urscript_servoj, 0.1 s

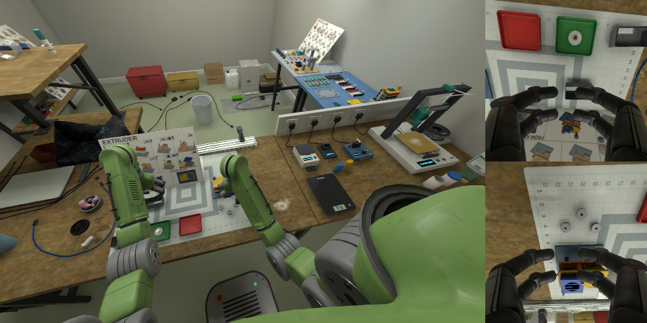R joints -17 -9 35 95 119 143 53, 474 -95 110, 20 -1 -98, 7 100 0, 31, tips 18 -23 131, 18 24 131, -18 23 131, -18 -23 131. L joints 6 3 53 59 116 153 18, 538 249 138, 0 0 -100, 2 100 0, 22, tips 18 19 131, 18 -19 130, -18 -19 130, -18 18 130. Torso joints 843. Base. Camera 106 -22 784, 60 -19 -78, -29 -96 0
servoj([-0.2983, -0.1614, 0.6165, 1.6656, 2.0801, 2.5043, 0.9198]) # right
rq_move(193) # right
set_thumb([0.018, -0.023, 0.131]) # right
set_index([0.018, 0.024, 0.131]) # right
set_middle([-0.018, 0.023, 0.131]) # right
set_ring([-0.018, -0.023, 0.131]) # right
servoj([0.1108, 0.0437, 0.9247, 1.0353, 2.0190, 2.6689, 0.3223]) # left
rq_move(210) # left
set_thumb([0.018, 0.019, 0.131]) # left
set_index([0.018, -0.019, 0.130]) # left
set_middle([-0.018, -0.019, 0.130]) # left
set_ring([-0.018, 0.018, 0.130]) # left
set_torso([0.843])
set_base([0.000, 0.000, 0.0000])

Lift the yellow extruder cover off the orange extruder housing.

servoj([-0.2912, -0.1768, 0.7647, 1.5881, 1.9720, 2.6512, 0.7248]) # right
set_thumb([0.018, -0.024, 0.131]) # right
set_index([0.018, 0.023, 0.131]) # right
set_middle([-0.018, 0.022, 0.131]) # right
set_ring([-0.018, -0.022, 0.131]) # right
servoj([0.1105, 0.0448, 0.9238, 1.0351, 2.0192, 2.6683, 0.3229]) # left
set_thumb([0.018, 0.019, 0.130]) # left
set_ring([-0.018, 0.019, 0.130]) # left
set_base([0.000, 0.000, -0.0003])
